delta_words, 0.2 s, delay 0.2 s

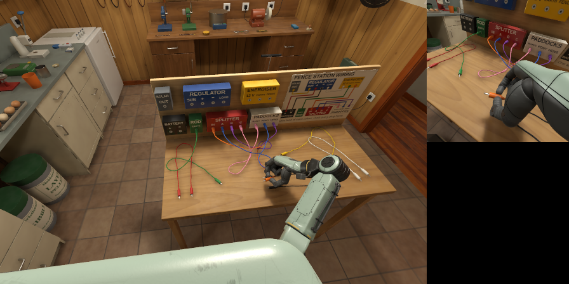R 237 709 425, -41 90 -13, -31 0 95, 0, tips 22 41 129, 25 67 131, 8 53 78, -13 51 70. Base. Head 83 48. Camera 792, 0 74 67, 100 0 0

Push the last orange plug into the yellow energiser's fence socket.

R right 36 up 29 away 27 cw 9t500503499i500497498m500500500r500500500 B500500500
